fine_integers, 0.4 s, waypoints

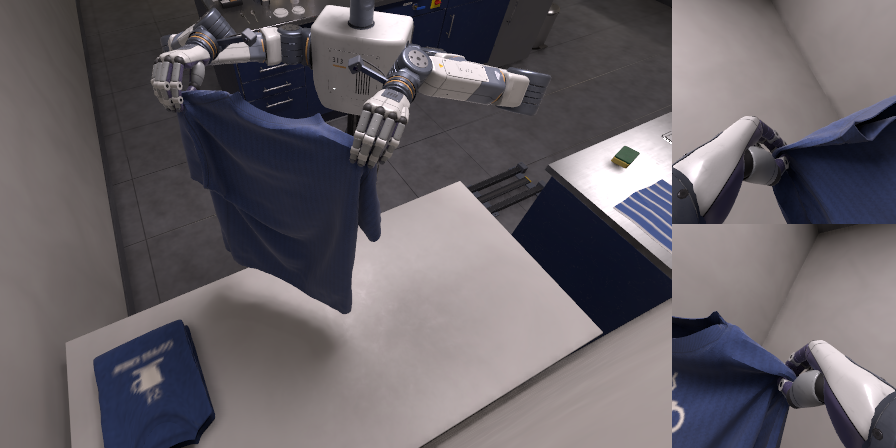R 647 -212 737, 76 15 -63, 65 -11 76, 0, tips 16 51 119, 20 60 125, 3 56 125, -12 52 122, -27 55 109. L 682 158 737, 75 -17 -64, -65 -3 -76, 0, tips 14 -49 120, 19 -58 126, 4 -59 125, -12 -52 122, -27 -54 109. Base. Camera 1140 260 1183, -56 -17 -81, -30 96 0
64667,-21197,73678,17864,17191,9884,0,1621,5067,11934,1965,6038,12539,334,5623,12463,-1233,5250,12183,-2730,5498,10903,68207,15757,73739,-17164,17924,-9725,0,1382,-4915,11955,1912,-5836,12551,381,-5871,12509,-1206,-5234,12163,-2749,-5448,10921,0,0,0

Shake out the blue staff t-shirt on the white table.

64249,-18209,71771,18308,16500,9943,0,1943,7226,10643,1971,3888,11633,426,4780,12059,-1235,5252,12187,-2730,5498,10905,73121,17878,71713,-16417,18402,-9888,0,1900,-7085,10737,1938,-3707,11624,455,-4960,12118,-1207,-5407,12163,-2722,-5583,10921,-4,-2,5
